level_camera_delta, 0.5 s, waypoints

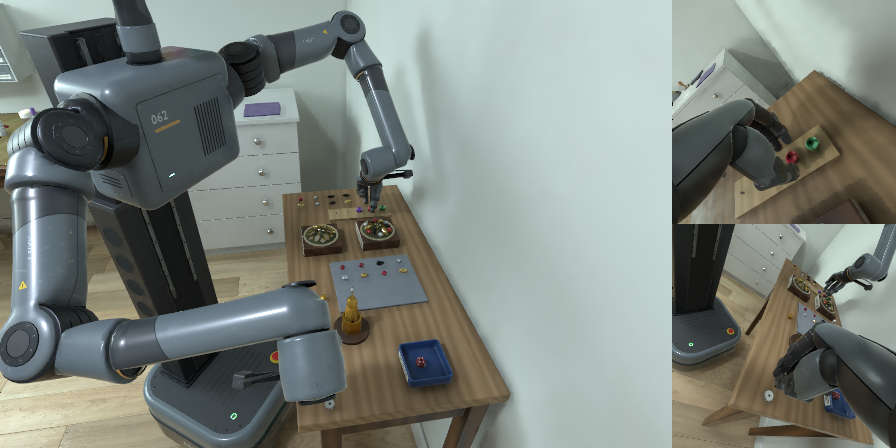R -40 587 361, 0 100 0, 6 0 100, 0, tips 17 43 122, 24 53 124, 6 49 124, -14 43 56. L 105 643 980, 0 100 0, 12 0 -99, 28, tips 17 -24 124, 26 -70 125, 6 -69 124, -13 -40 66. Base. Camera 1441, 0 59 81, 100 0 0

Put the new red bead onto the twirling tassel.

R500499500t502513495i499493497m500495497r500500500 L499513500500500500496t500495500i500504500m500502500r500500500 B500500500
